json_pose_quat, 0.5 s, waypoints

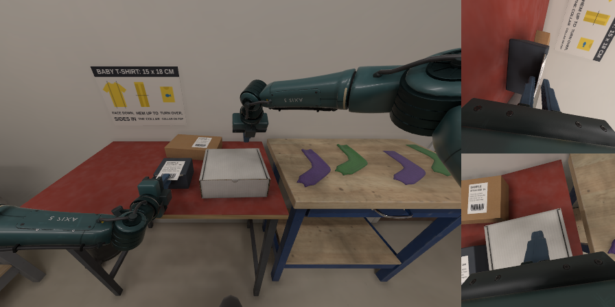R 648 -60 171, 53 1 -85, 3 -100 0, 0. L 521 220 77, 98 1 -17, 17 0 98, 14. Base. Head 0 32. Camera 119 0 430, 85 0 -52, 0 -100 0
{"right": {"position": [0.648, -0.060, 0.171], "rotation": [0.004, -0.961, -0.013, -0.274], "gripper": 0.000}, "left": {"position": [0.521, 0.220, 0.077], "rotation": [0.452, 0.540, 0.543, 0.457], "gripper": 0.014}, "base": [0.000, 0.000, 0.000], "head": [0.001, 0.551]}

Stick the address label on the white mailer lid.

{"right": {"gripper": 0.002}, "left": {"position": [0.527, 0.221, 0.076]}, "head": [0.003, 0.553]}
